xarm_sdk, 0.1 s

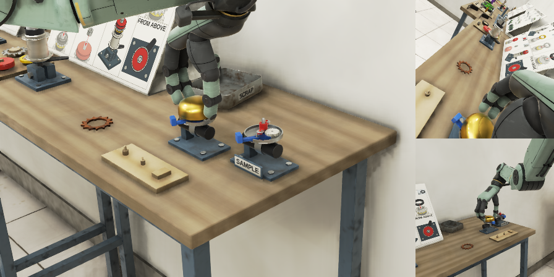R 557 -337 83, 0 0 -100, 34 94 0, 59, tips 19 17 149, 31 96 150, 8 96 150, -13 49 79. Camera -194 -957 484, 70 56 -43, 61 -79 -5
arm.set_servo_cartesian([557.0, -336.8, 83.1, 180.0, 0.1, 160.0])
arm.set_gripper_position(436)
arm.move_thumb(19.4, 17.4, 149.0)
arm.move_index(30.9, 95.5, 150.1)
arm.move_middle(8.1, 95.7, 149.9)
arm.move_ring(-13.3, 48.9, 79.4)

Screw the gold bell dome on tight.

arm.set_servo_cartesian([557.1, -336.9, 83.0, 180.0, 0.1, 160.0])
arm.set_gripper_position(419)
arm.move_thumb(19.3, 19.1, 149.0)
arm.move_index(30.9, 93.5, 150.1)
arm.move_middle(8.1, 93.7, 149.9)
arm.move_ring(-13.2, 49.0, 79.6)
